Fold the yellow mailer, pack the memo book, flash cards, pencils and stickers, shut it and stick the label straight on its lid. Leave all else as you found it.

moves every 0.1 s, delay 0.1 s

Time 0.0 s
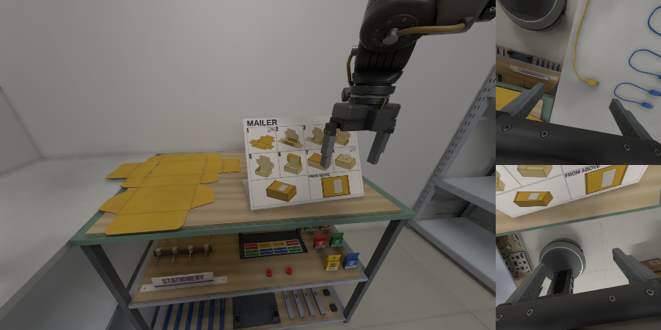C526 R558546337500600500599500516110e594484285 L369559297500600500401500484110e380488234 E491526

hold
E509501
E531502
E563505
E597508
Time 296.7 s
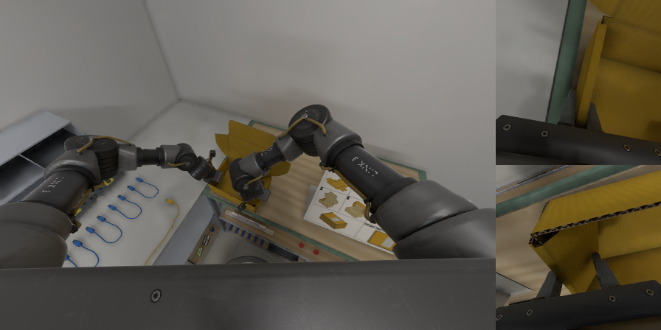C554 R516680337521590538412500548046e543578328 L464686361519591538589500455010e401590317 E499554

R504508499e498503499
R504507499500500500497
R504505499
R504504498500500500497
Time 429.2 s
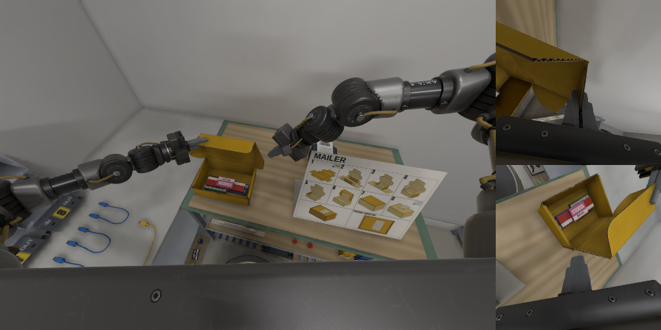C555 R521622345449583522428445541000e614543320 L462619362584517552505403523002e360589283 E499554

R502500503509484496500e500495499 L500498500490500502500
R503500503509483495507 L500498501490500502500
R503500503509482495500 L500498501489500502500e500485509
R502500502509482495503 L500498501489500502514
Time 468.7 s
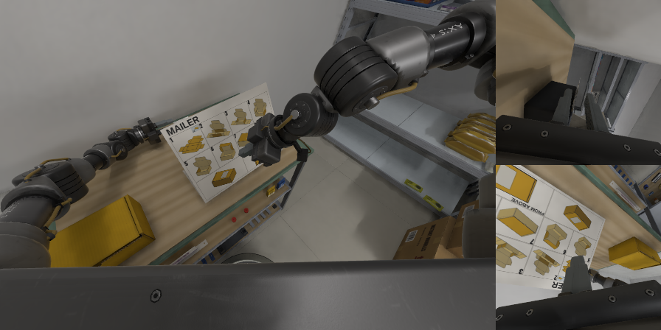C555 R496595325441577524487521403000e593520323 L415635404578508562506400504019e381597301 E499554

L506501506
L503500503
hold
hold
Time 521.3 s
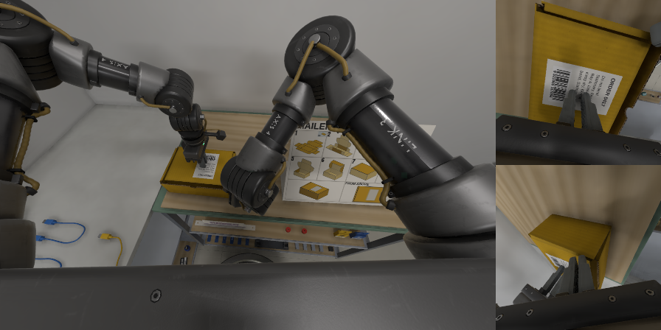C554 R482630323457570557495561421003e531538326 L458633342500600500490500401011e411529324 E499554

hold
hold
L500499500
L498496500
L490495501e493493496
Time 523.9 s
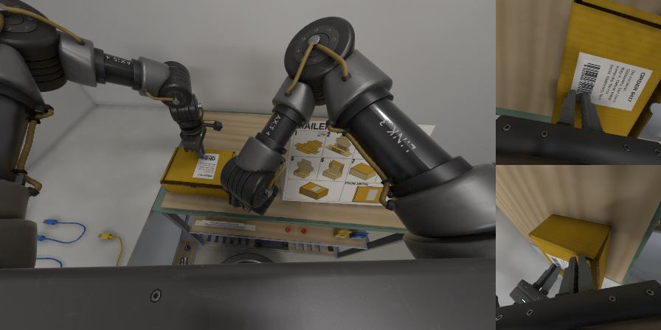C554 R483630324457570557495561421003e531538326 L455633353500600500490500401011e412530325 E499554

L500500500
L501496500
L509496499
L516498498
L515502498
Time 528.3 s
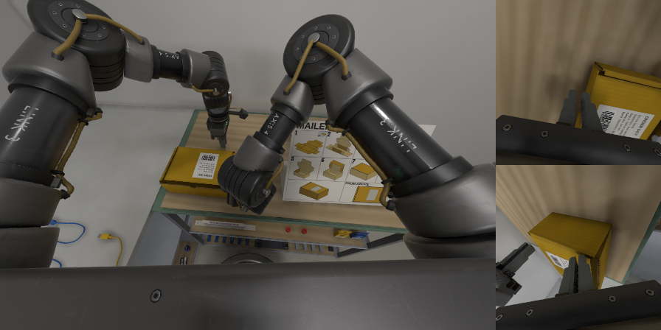C555 R481629323457570557495561421003e530537325 L476631366500600499490499401011e435533328 E499554

L500512500
hold
L500503500
hold
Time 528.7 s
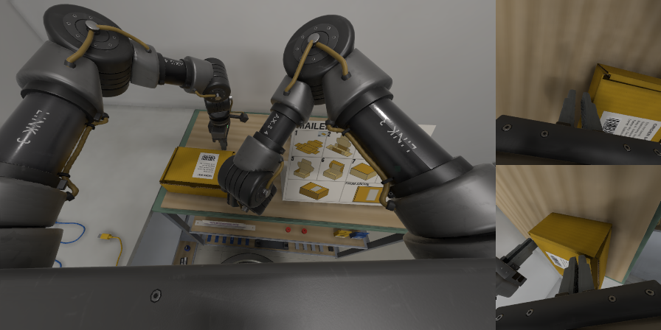C555 R481630323457570557495561421003e530537325 L476635366500600500490500401011e436535329 E499554

hold
hold
hold
L500500499
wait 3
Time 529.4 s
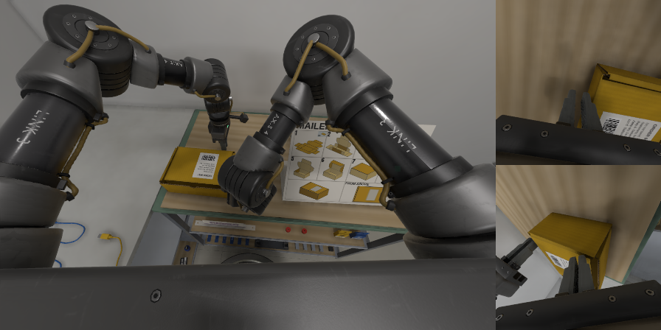C555 R481630323457570557495561421003e530537325 L476635366500600500490500401011e435535329 E499554

hold
R499502500
R499503500
R500504500
R500504500
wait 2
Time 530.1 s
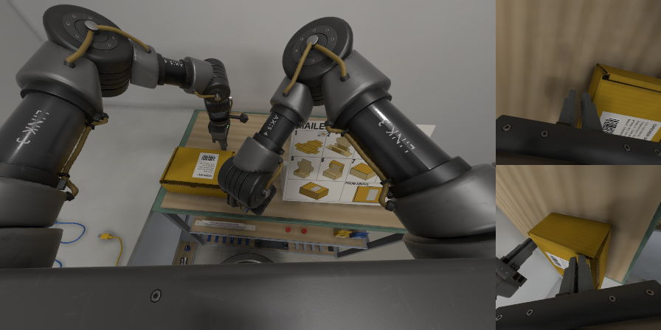C554 R481630323456570557495561421002e530538325 L476635366500600500490500401011e435535329 E499554

R500504500
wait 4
R500504501 L500500500
L500500499
L500500497
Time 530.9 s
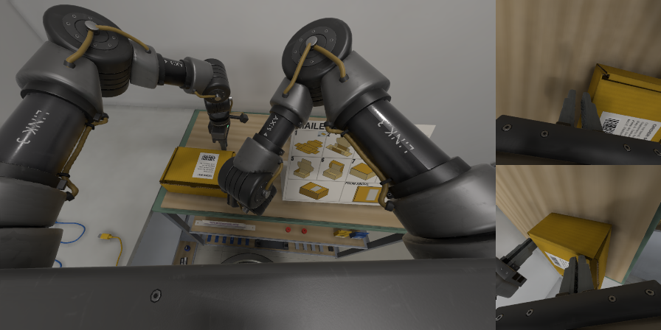C554 R481630324456570557495561421002e530538326 L476635365500600500490500401011e435535329 E499554

L500501496
R499505500 L499501496
L499501497
L499501497
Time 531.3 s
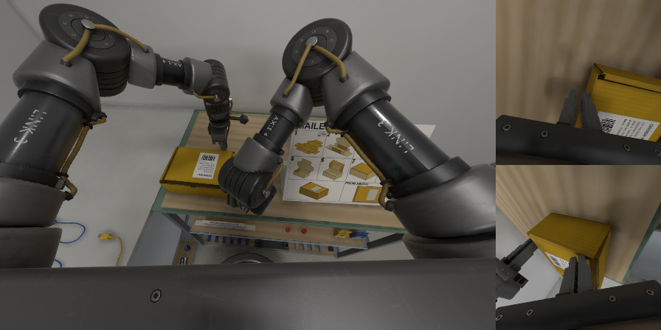C554 R481630323456570557495561421002e530538325 L476635364500600500490500401010e434535329 E499554

R500504501 L499501495
L499501494
L499501494
L499501495
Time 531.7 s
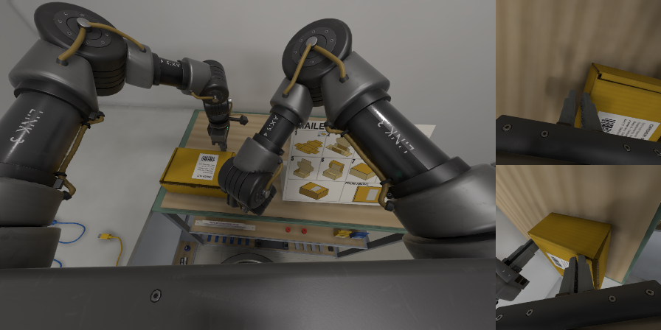C554 R481630323456570557495561421002e530538325 L476635362500600500490500401010e433534329 E499554

L500501495
L500500496
hold
L500501500
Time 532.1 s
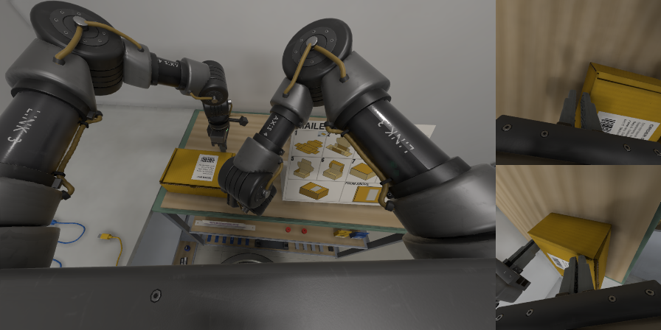C555 R481630323456570557495561421002e530538325 L476635361500600501490501401010e433534328 E499554

hold
hold
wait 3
L500499502
L501496505
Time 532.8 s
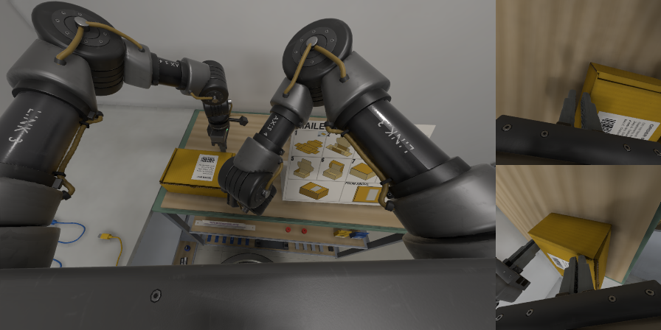C554 R481630323456570557495561421002e530538325 L476635362500600500490500401011e433534329 E499554

L501487505
L501479504
L500475503
L500476502
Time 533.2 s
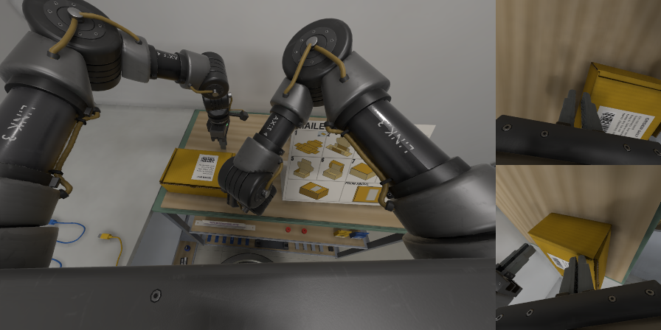C554 R481630324456570557495561421002e530538326 L476628363500600500490500401011e434530328 E499554

L500484502
hold
R500505500 L500500501
hold
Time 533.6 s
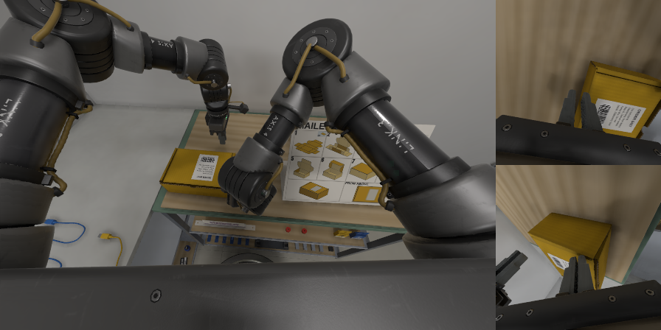C554 R481630324456570557495561421002e530538325 L476624364500600500490500401011e434527327 E499554

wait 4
L500501501
hold
hold
R500495501 L487492492500500499514
R501486501498500500519 L475484483500500499528
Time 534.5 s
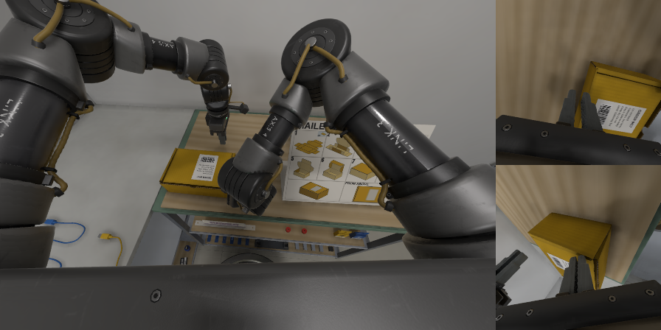C554 R481630323456569557495561421002e530538325 L476624364500600500490500401011e432527327 E499554

R506477499494500500500 L467478478
R513473494490500500535 L467478476500501500525
R519471494488500501500 L469478476
R521472495487500501523 L470478477499500500515
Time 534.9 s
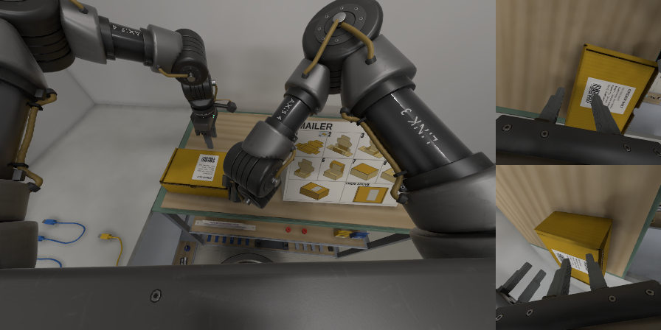C555 R485622322457574551494554416039e545529328 L464616355501600501489501401053e417519321 E499554

R519472496487500501500 L468478478
R517473495487500501521 L467478479499500500515
R517473494487500501500 L468478478
R519473493487499501522 L470478477499500501514
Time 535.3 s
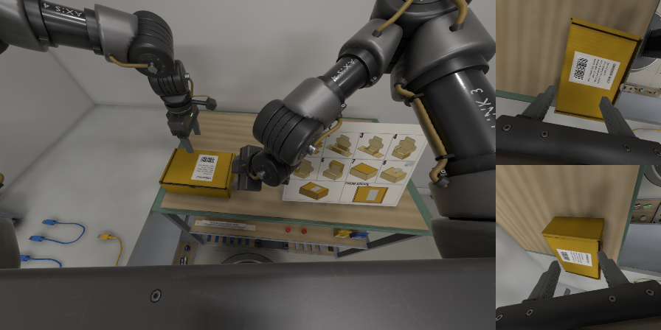C555 R492611320456581537494539408074e567522328 L452607346501600500489500401082e402512314 E499554

R520471493487499501500e551481488 L470477477e470482475
R520470493486500500522 L469477477500500500515
R519469493487500500500 L468478478500500500500
R516472493488500500500 L470480479
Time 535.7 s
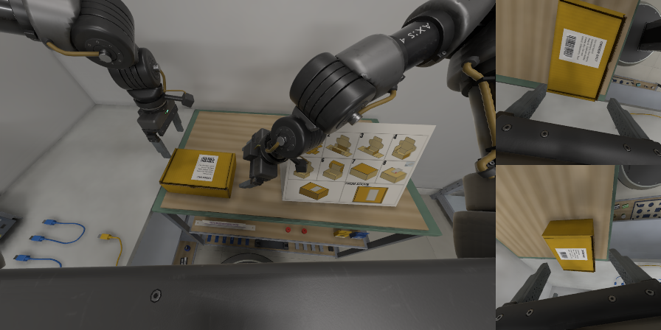C555 R499600318455586522494522403110e585515322 L439598337501600500489500401110e389507303 E499554

R511482496492500501500 L480487487
R505492499 L492494495
hold
hold
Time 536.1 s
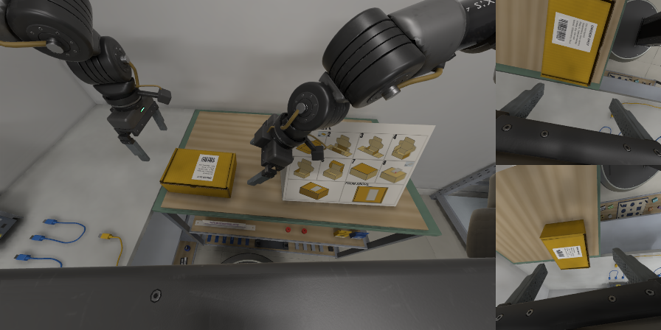C554 R503593316454587514494513401110e593514320 L433594333501600500489500401110e385505299 E499554

hold
hold
hold
L500499499
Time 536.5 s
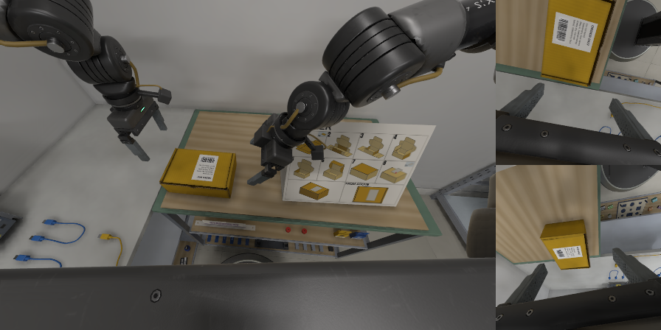C555 R503593316454588514494513401110e593514320 L433594333500600500489500401110e385505299 E499554

R500501500 L500499499
hold
L500500499
hold
